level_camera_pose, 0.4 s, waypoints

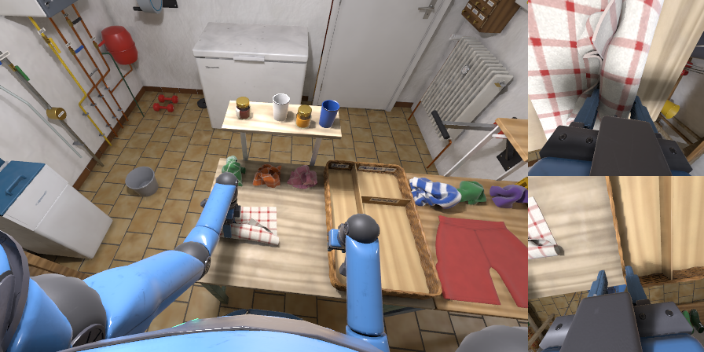R 239 746 250, 1 99 14, 99 0 -11, 34. L -140 881 371, -4 92 -39, -9 -39 -92, 55. Base. Head 6 54. Camera 918, 0 81 58, 100 0 0
R560687313501599514599500489034 L465720343496592461491461408055 B500500500 E500500

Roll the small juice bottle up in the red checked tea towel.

R560687312 L465720340494582443492443418050
